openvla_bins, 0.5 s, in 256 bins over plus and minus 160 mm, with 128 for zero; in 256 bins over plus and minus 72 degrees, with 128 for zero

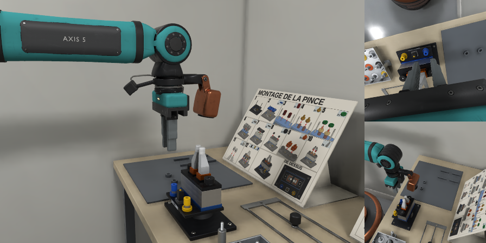R -30 52 693, 0 98 20, -37 -18 91, 23. Camera 364, -1 -98 -19

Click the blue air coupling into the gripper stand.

78 109 102 128 128 127 186
